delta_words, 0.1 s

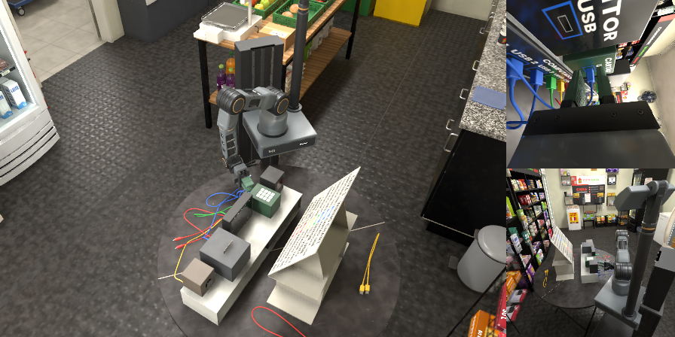R -2 1387 1240, 47 2 -88, -1 -100 -3, 22. Base. Camera 1535, 1 72 70, 100 -1 0

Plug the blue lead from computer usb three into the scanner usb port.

R left 10 up 12 away 18 tipaway 6 ccw 4 tipright 2 open 4 B500500500
